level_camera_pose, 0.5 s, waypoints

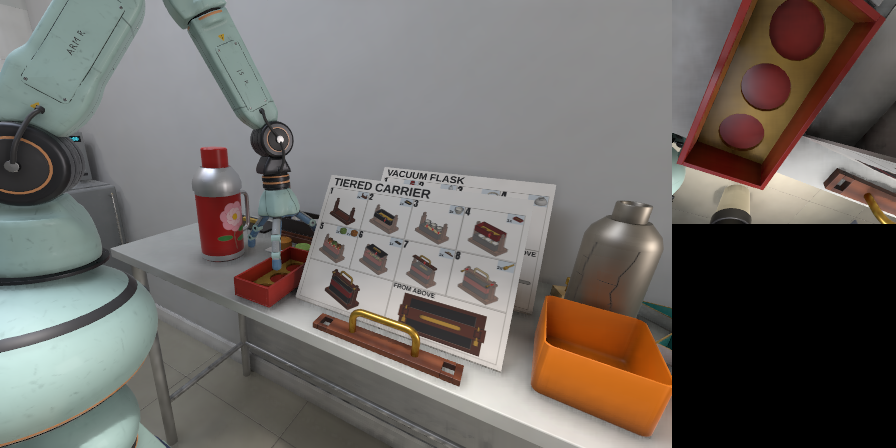R -112 292 653, 9 99 -5, 87 -10 -47, 142, tips 0 -99 136, 86 49 135, -86 49 135. Base. Camera 1238, 1 32 95, 100 -3 0
R472573413509599495587490453142t500500500i500500500m500500500 B500500500

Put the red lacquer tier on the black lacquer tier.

R472587413510599495588489453142t500508505i493496507m507496505
